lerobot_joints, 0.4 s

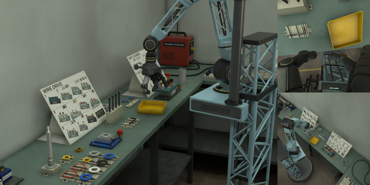R joints -55 8 -23 134 4 39 116, 418 234 150, 0 -1 -100, 6 -100 1, 38, tips 0 -32 158, 30 122 159, 0 29 160, -30 125 157. Torso joints 480. Base. Camera -812 2098 809, 55 -78 -28, -82 -57 -1
{"j1.pos": -55.2, "j2.pos": 7.9, "j3.pos": -22.8, "j4.pos": 133.9, "j5.pos": 3.7, "j6.pos": 39.2, "j7.pos": 116.2, "grip.pos": 25, "thumb_x.pos": 0.0, "thumb_y.pos": -32.1, "thumb_z.pos": 158.0, "index_x.pos": 30.3, "index_y.pos": 122.1, "index_z.pos": 159.3, "middle_x.pos": 0.0, "middle_y.pos": 29.2, "middle_z.pos": 160.2, "ring_x.pos": -30.3, "ring_y.pos": 124.6, "ring_z.pos": 156.5, "t1.pos": 479.9, "forward.pos": 0.0, "left.pos": 0.0, "turn_left.pos": 0.0}

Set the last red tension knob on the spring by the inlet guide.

{"j1.pos": -59.4, "j2.pos": 12.6, "j3.pos": -14.3, "j4.pos": 127.1, "j5.pos": 4.6, "j6.pos": 40.9, "j7.pos": 106.3, "grip.pos": 25, "thumb_x.pos": 0.0, "thumb_y.pos": -32.0, "thumb_z.pos": 158.1, "index_x.pos": 30.3, "index_y.pos": 124.9, "index_z.pos": 156.5, "middle_x.pos": 0.0, "middle_y.pos": 29.3, "middle_z.pos": 160.1, "ring_x.pos": -30.3, "ring_y.pos": 123.9, "ring_z.pos": 157.2, "t1.pos": 479.9, "forward.pos": 0.0, "left.pos": -0.2, "turn_left.pos": 0.0}
